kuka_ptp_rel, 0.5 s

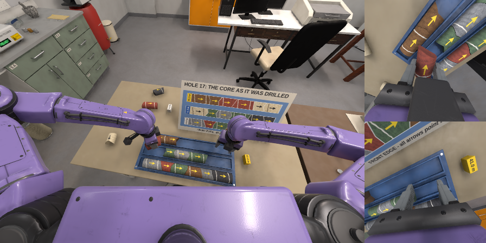R joints 91 70 67 139 -81 -89 -58, 326 -210 98, 1 0 -100, -41 -91 -1, 58. L joints 112 44 50 132 -74 -73 37, 348 148 106, 0 1 -100, -92 -39 0, 46. Torso joints 844. Base. Head 0 59. Camera 119 0 694, 51 0 -86, 0 -100 0

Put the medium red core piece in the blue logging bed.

R: PTP_REL {A1 -0.85, A2 24.06, A3 -2.86, A4 1.56, A5 -4.25, A6 1.65, A7 26.15}
L: PTP_REL {A1 -9.01, A2 -20.58, A3 9.57, A4 -15.92, A5 4.47, A6 -1.76, A7 -15.32}
L: GRIP(33.6)
